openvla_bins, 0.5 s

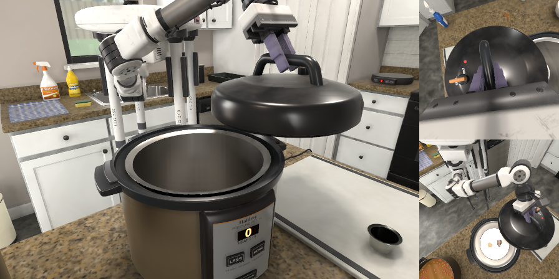R 153 -148 509, 36 92 -14, -80 23 -55, 21. Camera 436, -1 -92 -38

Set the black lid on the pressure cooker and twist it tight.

47 155 86 128 129 128 0
